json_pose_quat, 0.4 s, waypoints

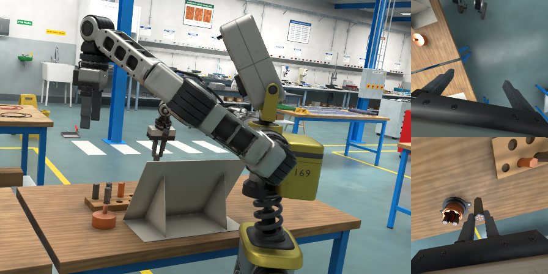R 365 -583 189, 9 -18 -98, 90 43 0, 22. L 503 234 448, 0 0 -100, 0 100 0, 110. Base. Camera 302 1314 637, -7 -98 -18, -99 5 12
{"right": {"position": [0.365, -0.583, 0.189], "rotation": [0.087, 0.533, 0.840, -0.054], "gripper": 0.022}, "left": {"position": [0.503, 0.234, 0.448], "rotation": [0.001, 0.000, 1.000, 0.000], "gripper": 0.110}, "base": [0.000, 0.000, 0.000]}

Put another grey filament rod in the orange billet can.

{"right": {"position": [0.275, -0.719, 0.190], "rotation": [0.089, 0.510, 0.854, -0.056], "gripper": 0.000}}
